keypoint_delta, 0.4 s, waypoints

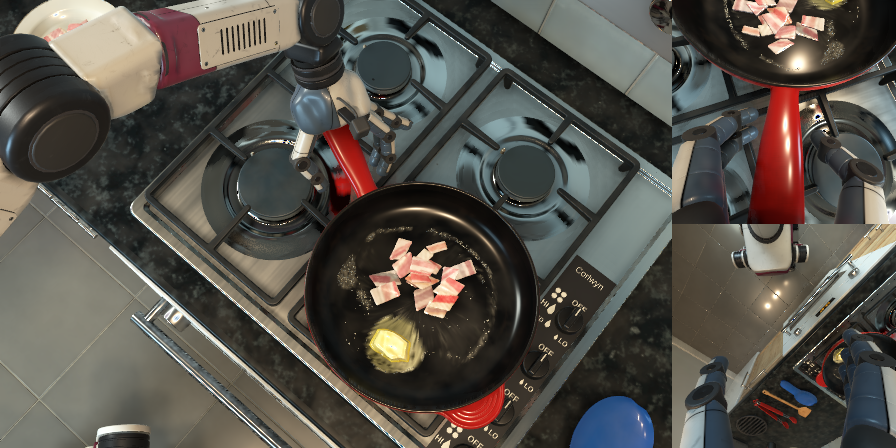R -89 659 -92, 0 100 0, -8 0 100, 126, tips 0 -75 145, 23 74 147, 0 74 147, -23 74 147. L 15 922 366, 23 86 -46, -89 0 -45, 60, tips 0 40 145, 23 -38 147, 0 -38 147, -23 -99 132. Camera 978, 0 95 30, 100 0 0

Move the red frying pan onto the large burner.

R500500500 L500500500523500511478500489t500479499i500512500m500512500r500496496
